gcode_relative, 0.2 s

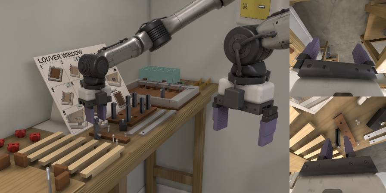R 583 -40 79, 0 0 -100, -82 -57 0, 34. L 268 403 198, 0 0 -100, -58 82 0, 94. Base. Camera 527 1003 453, -10 -95 -28, -99 10 0

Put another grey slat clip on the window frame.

T1 G91 G1 X0.1 Y0.3 Z-11.7
